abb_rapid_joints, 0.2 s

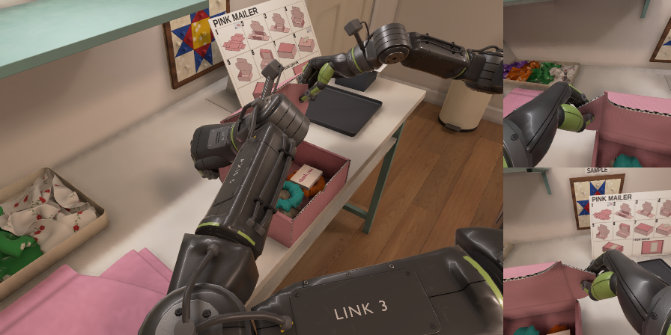R joints 55 48 -51 116 41 -68 93, 549 -136 173, 25 58 -77, 93 -37 1, 0, tips 15 41 123, 20 53 124, 5 54 124, -12 55 123, -28 52 109. L joints 74 51 -73 121 38 -79 112, 531 155 174, 31 -42 -85, -84 -55 -3, 0, tips 16 -40 124, 25 -52 126, 4 -52 125, -12 -51 122, -28 -49 109. Torso joints 343. Base. Camera 135 528 596, 50 -58 -64, -76 -65 0
T_ROB_R: MoveAbsJ [54.9,48.1,-51.2,115.8,40.5,-67.6,93.3], vmax, fine, tool0;
T_ROB_R: g_MoveTo 0.0;
T_ROB_R: Set_thumb [15.5,41.0,122.5];
T_ROB_R: Set_index [20.3,53.0,124.4];
T_ROB_R: Set_middle [4.7,54.1,124.4];
T_ROB_R: Set_ring [-12.3,54.6,123.1];
T_ROB_R: Set_little [-27.9,52.5,108.9];
T_ROB_L: MoveAbsJ [73.9,50.8,-73.2,121.1,38.5,-79.4,112.3], vmax, fine, tool0;
T_ROB_L: g_MoveTo 0.0;
T_ROB_L: Set_thumb [16.2,-39.9,123.6];
T_ROB_L: Set_index [24.6,-52.2,125.7];
T_ROB_L: Set_middle [4.4,-51.9,125.3];
T_ROB_L: Set_ring [-12.4,-50.5,122.1];
T_ROB_L: Set_little [-27.5,-49.1,109.3];
Set_torso [343.3];
Set_base [0.0,0.0,0.0];

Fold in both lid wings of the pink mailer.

T_ROB_R: MoveAbsJ [54.9,44.2,-52.4,118.1,30.6,-77.2,102.9], vmax, fine, tool0;
T_ROB_R: Set_thumb [18.3,62.4,112.3];
T_ROB_R: Set_index [20.0,40.6,118.4];
T_ROB_R: Set_middle [4.4,48.7,122.0];
T_ROB_R: Set_ring [-12.2,47.0,119.8];
T_ROB_R: Set_little [-27.6,53.3,108.8];
T_ROB_L: MoveAbsJ [74.0,48.0,-73.5,119.4,35.8,-82.3,114.9], vmax, fine, tool0;
T_ROB_L: Set_thumb [17.9,-66.2,110.7];
T_ROB_L: Set_index [19.1,-36.4,118.7];
T_ROB_L: Set_middle [4.2,-46.9,122.6];
T_ROB_L: Set_ring [-11.7,-44.9,119.4];
T_ROB_L: Set_little [-27.4,-49.8,109.3];
Set_base [0.1,0.0,0.0];
